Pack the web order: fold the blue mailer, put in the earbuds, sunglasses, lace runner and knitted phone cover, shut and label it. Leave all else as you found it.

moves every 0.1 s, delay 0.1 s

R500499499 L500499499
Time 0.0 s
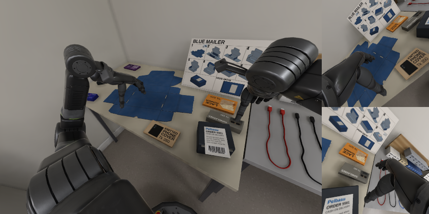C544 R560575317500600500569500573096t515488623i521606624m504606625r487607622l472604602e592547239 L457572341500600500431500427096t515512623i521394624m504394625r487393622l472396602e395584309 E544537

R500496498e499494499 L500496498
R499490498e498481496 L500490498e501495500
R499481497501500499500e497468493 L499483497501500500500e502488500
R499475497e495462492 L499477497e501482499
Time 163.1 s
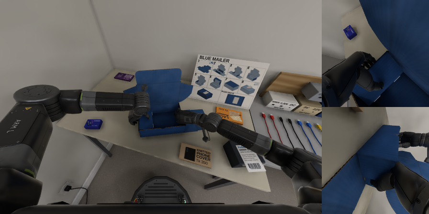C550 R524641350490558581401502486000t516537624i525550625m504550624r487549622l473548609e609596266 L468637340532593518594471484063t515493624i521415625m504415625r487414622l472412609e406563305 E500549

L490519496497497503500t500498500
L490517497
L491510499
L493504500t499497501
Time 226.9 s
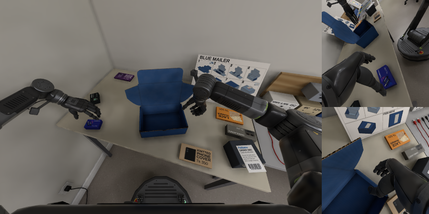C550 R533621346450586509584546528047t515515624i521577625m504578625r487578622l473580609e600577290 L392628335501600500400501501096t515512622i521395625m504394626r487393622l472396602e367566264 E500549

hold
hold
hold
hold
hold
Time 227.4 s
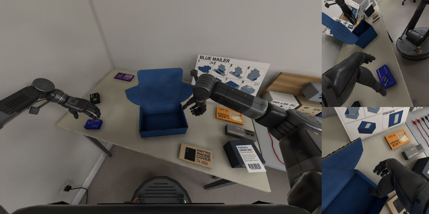C550 R533621346450586509584546528047t515515624i521577625m504578625r487578622l473580609e600577290 L392628336500600500400500502096t515512622i521395625m504394626r487393622l472396602e367566265 E500549

L502515499
L503531500
L503537499
L502530500e506510506
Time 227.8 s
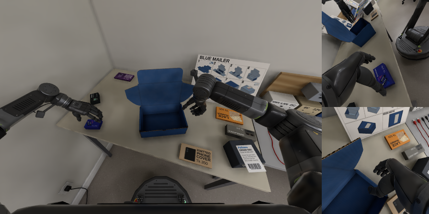C550 R533621346450586509584546528047t515515624i521577625m504578625r487578622l473580609e600577290 L393636336500600500400500502096t515512622i521395625m504394626r487393622l472396602e368569266 E500549

L501524499e505507505
L500519499
L501511498
hold
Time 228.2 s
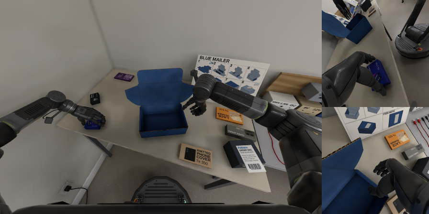C550 R533621346450586509584546528047t515515624i521577625m504578625r487578622l473580609e600577290 L393647336500600500400500502096t515512622i521395625m504394626r487393622l472396602e370573268 E500549

hold
hold
Lt500496502i500505501m500505500r500505500l500503502
hold
Ll500504502
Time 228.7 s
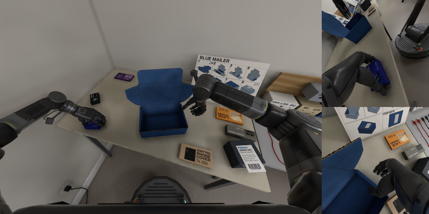C550 R533621346450586509584546528047t515515624i521577625m504578625r487578622l473580609e600578290 L393647336500600500400500502096t515512623i521397625m504395626r487395622l472396603e370573268 E500549

Li500495499m500504500r500504500l500504502
Lt500499500m500504499
Lm500504499r500504500l500501500
Lm500505500r500504500l500501500
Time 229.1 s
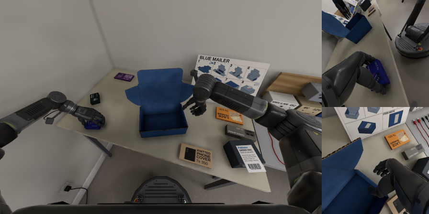C550 R533621346450586509584546528047t515515624i521577625m504578625r487578622l473580609e600577290 L393647336500600500400500502094t515509624i521400626m504401625r487401622l472401605e370573268 E500549

Lm500506500r500504500l500499500
Lm500506500r500504500l500504502
Lm500505500r500504500l501509504
Lm500505500r500504500l500501500
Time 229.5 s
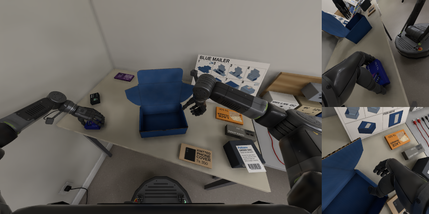C550 R533621346450586509584546528047t515515624i521577625m504578625r487578622l473580609e600577290 L393647336500600500400500502091t515509624i521398626m504408625r487406622l472402606e370573268 E500549

Lt500494502i500499500m500501501r500501500l500501500
Lt500486503i500503501m500501500
Lt500479503i499507502m500503500
Lt500480502i499507502m500507499r500502500
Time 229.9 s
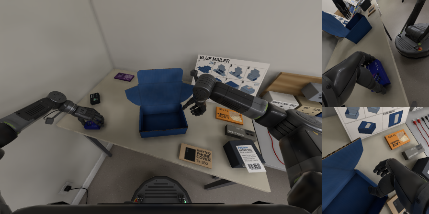C550 R533621346450586509584546528047t515515624i521577625m504578625r487578622l473580609e600578290 L393647336500600500400500502089t515507624i521398626m504408626r487408622l473409609e370573268 E500549

Lt499485501i500506501m501510499r500504500
Li500505501
Lr500505500
Lt498487502
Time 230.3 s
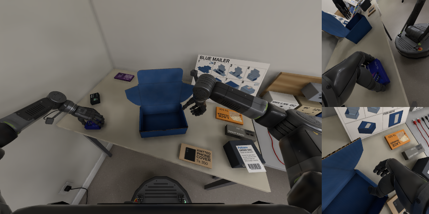C550 R533621346450586509584546528047t515515624i521577625m504578625r487578622l473580609e600577290 L393647336500600500400500502083t516503625i521403627m504407625r487408622l473410609e370573268 E500549

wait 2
R523501493499490495500t500496500i500506500m500505500r500505500l500505500 L500487499
R546502487497481489500t500490500i500511500m500511500r500511500l500510500 L500475499
R559503483497477485500t500485500i500516500m500515500r500515500l500514498 L501466499
R559503482497476485500t500484500i500516500m500516500r500515500l500513496e531483473 L506465499500499500500
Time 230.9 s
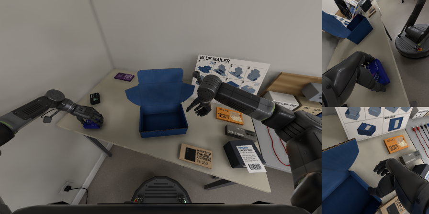C550 R542622343456590501583540538056t515511624i521583625m504583625r487583622l472586609e606575286 L393643336500600500400500502083t516503625i521403627m504407625r487408622l473410609e370572267 E500549

R557504482498476485500r500511499e530482470 L522460500500493500500t497486502i500502501m500509500r501504500
R556504482498477485500e529483467 L541457499500486500500
R556504482500477485500r500502500e527484463 L557465495500480500500
R557504481501477485500 L565479490500475500500
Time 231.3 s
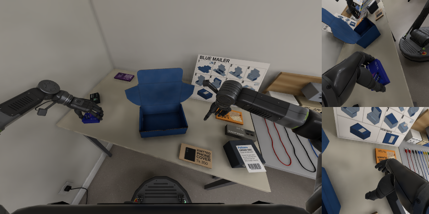C550 R566624336478597487573525563088t515496624i521598625m504598625r487599621l472599605e618568274 L401627336499600500400499493084t515504625i521402627m504407625r487408622l473410609e366566263 E500549

R555504481502477485500 L568488487500473499500
R554505481503477485500 L569492486500473499500e498495498
R551504482504478486500 L566494488500474499500e503498509
R549504483504480487500 L563495490500475499500
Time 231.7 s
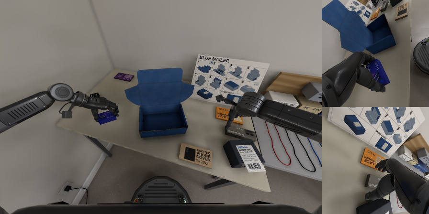C550 R589626329504599486552510585088t515495624i521599625m504598625r487599622l472599605e628562256 L427621332499600500409499458084t515504625i521402627m503407625r488408621l473410609e364563260 E500549

R537503487503485490500 L561495492500475499500
R518501493501492495500 L563496496500475499500
L565497502501474499500
L568498508501472499500
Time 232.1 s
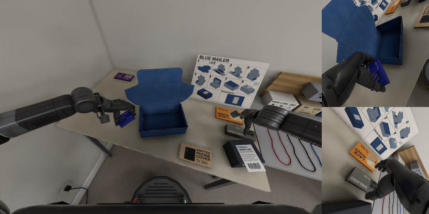C550 R605627324520598493533500594088t515495624i521599625m504599625r487599622l472599605e631556242 L453619329499600499429499430084t515504625i521403627m503407625r488407621l473410609e369566271 E500549

L569498513500471500500
L570498516500472500500
L571498517501472500500
L569499517501472500500
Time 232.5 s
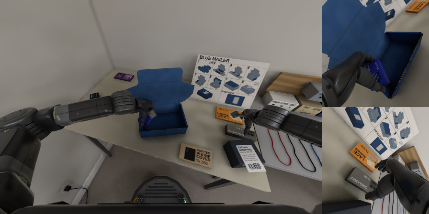C550 R605627324520598493533500594088t515495624i521599625m504599625r487599622l472599605e632556242 L481619333500600499461499408084t515504625i521403627m503407625r488407621l473410609e394577294 E500549

L568500517500472500500
L568500517500472500500e595502518
L558499513500477500500t499487501r500505501e581497509
L533499507501487500500
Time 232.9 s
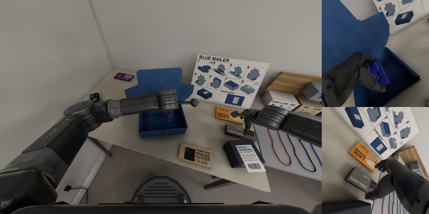C550 R605628324520598493533500594088t515495624i521599625m504599625r487599622l472599605e631556242 L509619340500600499499499400084t515504625i521403627m503407625r488407621l473409609e430582306 E500549

L509500502
hold
L497499500500500500500
hold
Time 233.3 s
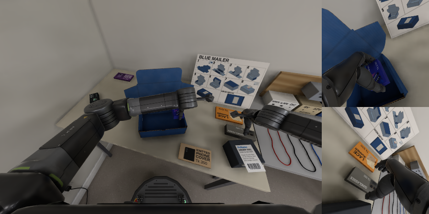C550 R604627324520598493533500594088t515495624i521599625m504599625r487599622l472599605e631556242 L518618342500600500510500401083t515503625i521403627m503408625r487408622l473409609e442581306 E500549

hold
hold
R500499499 L498499499
R500499500 L497499500
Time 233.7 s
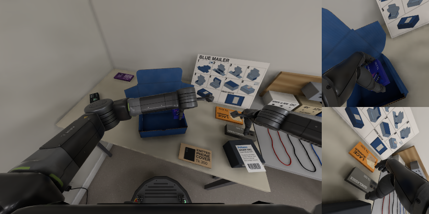C550 R604628324520598493533500594088t515495624i521599625m504599625r487599622l472599605e631556242 L518619342500600500510500401083t515503625i521403627m503408625r487408622l473409609e442581306 E500549

hold
hold
hold
L498515500
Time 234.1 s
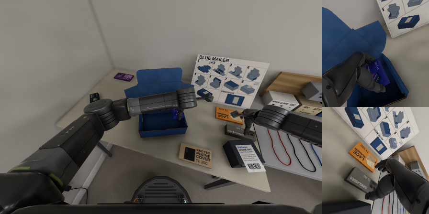C550 R605628324520598493533500594088t515495624i521599625m504599625r487599622l472599605e631556242 L518619342500600500510500401083t515503625i521403627m503408625r487408622l473409608e442581306 E500549

L498531501
L497540501
L497539502e500515492
L497537502e500513493
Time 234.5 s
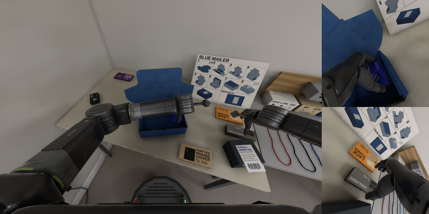C550 R605628324520598493533500594088t515495624i521599625m504599625r487599622l472599605e631556242 L517629343499600500510500401083t515503625i521403627m503408625r487408622l473408608e441586304 E500549

L498532501e502512494
L499526500e502511494
L500518499
L499509499
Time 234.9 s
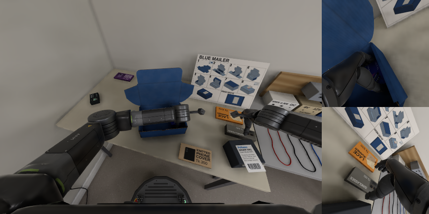C550 R605628324520598493533501594088t515495624i521599625m504599625r487599622l472599605e631556242 L517643343499600500510500401083t515503625i521403627m503408625r487408622l472408608e441591301 E500549

L499503499
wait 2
Lt499490501i500501500m501506499r500503500
Lt500497501m500502500r500501500l500499500
Lt500501500i500499500m500499500r500499500
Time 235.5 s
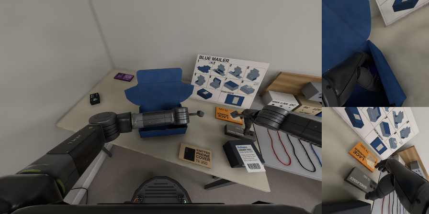C550 R605628324520598493533500594088t515495624i521599625m504599625r487599622l472599605e631556242 L517646344500600500510501401083t515504625i521403627m504408625r487408622l472408608e442592301 E500549

Lt500501500i500498500m500499500r500499500
Lt500501500i500498499m500498500r500498500l500498499
Lt500502500i500499500m500497500r500497500l500497499
Lt500504499i500497499m500493500r500492500l500494497
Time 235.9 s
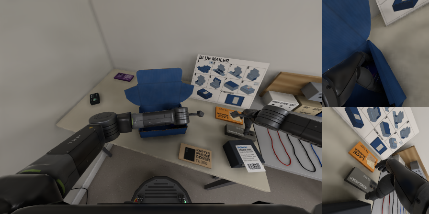C550 R605628324520598493533500594088t515495624i521599625m504599625r487599622l472599605e631556242 L517646343500600500510500401089t515507624i521402626m503406625r487406622l472407608e442592301 E500549

Lt500505499i500494498m500488500r500491500l500491495
Li500492498r500492500
Li500491497r500494499
L499497500i500495498l499494497
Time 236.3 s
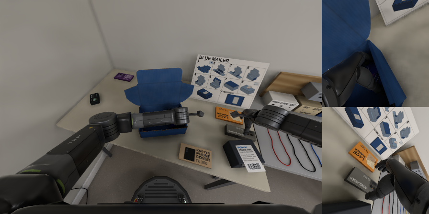C550 R605628324520598493533500594088t515495624i521599625m504599625r487599622l472599605e631556242 L517646343500600500510500401096t515512623i521396625m503394625r487396622l473401605e442593301 E500549

L499490500i500499500
L499479499i500501501m501500500
L499464498
L500452497e500480511
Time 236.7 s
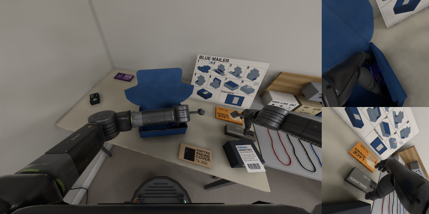C550 R605628324520598493533500594088t515495624i521599625m504599625r487599622l472599605e631556242 L517641343500600500510500401096t515513623i521393624m504394625r487394621l472395602e441591301 E500549

L500445496e502476512
L500448496e503476511
L500466497
L499486498
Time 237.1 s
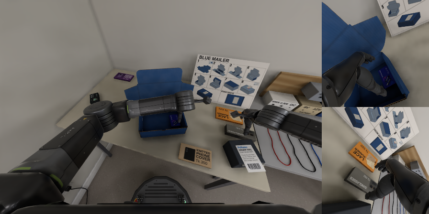C550 R605628324520598493533500594088t515495624i521599625m504599625r487599622l472599605e631556242 L517620342500600500510500401096t515513623i521396625m504394625r487394621l472395602e441583306 E500549

hold
hold
hold
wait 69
R499506499 L472496496502507500500
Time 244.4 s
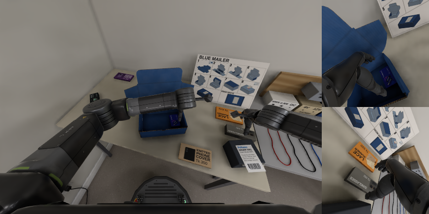C550 R605628324520598493533500594088t515495624i521599625m504599625r487599622l472599605e631556242 L517619342500600500510500401096t515513623i521396625m504394625r487394621l472395602e441581306 E500549

R499514499501501500500 L445493493504514499500
R497518499 L428492492504517499500e415497488
R497517499500501500500 L427492491504518499500e414491479
R499517498 L430492491504518500500e417487470
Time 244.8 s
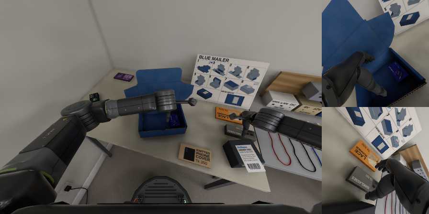C550 R604633324519598493534500594088t515495624i521599625m504599625r487599622l472599605e630558243 L499617340501600504495504400096t515513623i521396625m504394625r487394621l472395602e419581304 E500549

R500518498500501500500 L431491491504518500500e419485459
R500515498 L431491491503518499500e423480450
R501513499 L430492491503518499500e427476441
R500510499 L430493491503518498500e437473434
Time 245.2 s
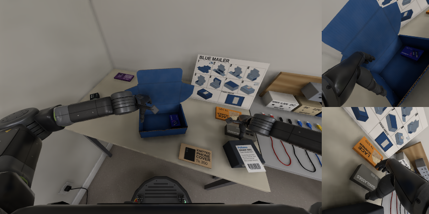C550 R605640323519598492535500594088t515495624i521599625m504599625r487599622l472599605e630560245 L472614337503600509470510405096t515513623i521396625m504394625r487394621l472395602e386575288 E500549

R500509499 L431492492503517498500e447469431
R501509499 L432492492503517498500
R501509499 L435493492503516498500
L439493494503516497500
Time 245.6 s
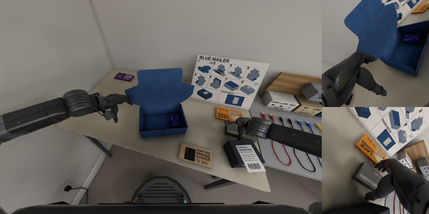C550 R606645323519598493535500594088t515495624i521599625m504599625r487599622l472599605e630562247 L445611334508599513448515416096t515513623i521396625m504394625r487394621l472395602e364563262 E500549

R500502500 L443493495503514498500
L452494496503512498500
L473497497
L491499500500503499500
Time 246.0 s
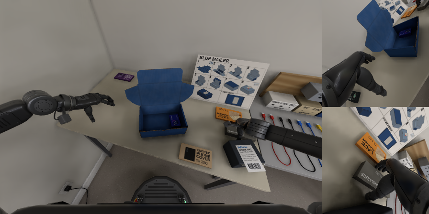C550 R606646323519598493535500594088t515495624i521599625m504599625r487599622l472599605e630562247 L422609331513598515433520429096t515513623i521396625m504394625r487394621l472395602e358555243 E500549

hold
hold
hold
hold
